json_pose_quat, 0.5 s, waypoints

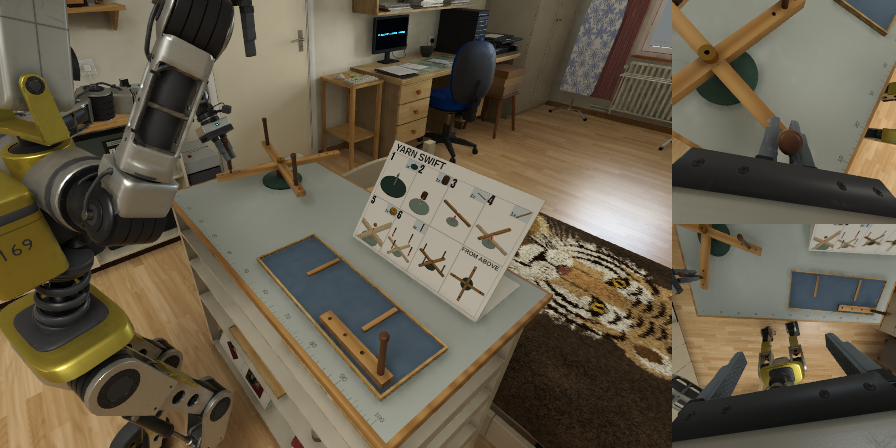R 386 -115 530, 0 0 -100, 0 -100 0, 110. L 594 216 132, 4 -50 -87, -100 -7 0, 14. Base. Camera -153 -759 661, 67 48 -57, 58 -82 0
{"right": {"position": [0.386, -0.115, 0.530], "rotation": [0.000, -1.000, 0.000, 0.000], "gripper": 0.110}, "left": {"position": [0.594, 0.216, 0.132], "rotation": [0.176, 0.706, -0.659, 0.190], "gripper": 0.014}, "base": [0.000, 0.000, 0.000]}

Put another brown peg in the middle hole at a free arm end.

{"right": {"position": [0.386, -0.114, 0.530]}, "left": {"position": [0.594, 0.216, 0.121], "rotation": [0.175, 0.704, -0.662, 0.189], "gripper": 0.000}}
